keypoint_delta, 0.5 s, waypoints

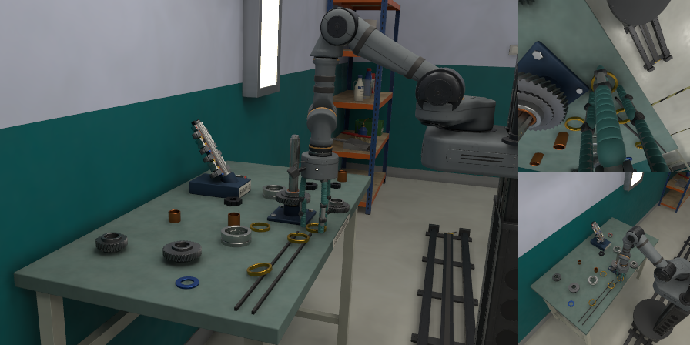R 171 498 1366, 0 100 0, 97 0 -26, 56. Base. Camera 516, 1 25 97, 100 -2 0

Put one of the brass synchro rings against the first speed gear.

R486305524509501498491501503
